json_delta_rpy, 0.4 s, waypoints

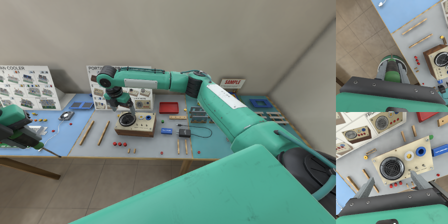R 593 61 155, 0 -1 -100, -58 -81 0, 106. L 446 344 272, 3 2 -100, 45 -89 -1, 29. Base. Head -20 49. Camera 128 -25 613, 62 -23 -75, -34 -94 0

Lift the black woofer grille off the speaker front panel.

{"right": {"position": {"x": -0.1, "y": -1.3, "z": -67.8}, "rotation": {"roll": 0.4, "pitch": 0.0, "yaw": 0.0}}, "left": {"position": {"x": 0.3, "y": -0.1, "z": 0.2}, "grip": 0.00}, "head": {"pan": -0.1, "tilt": 0.0}}
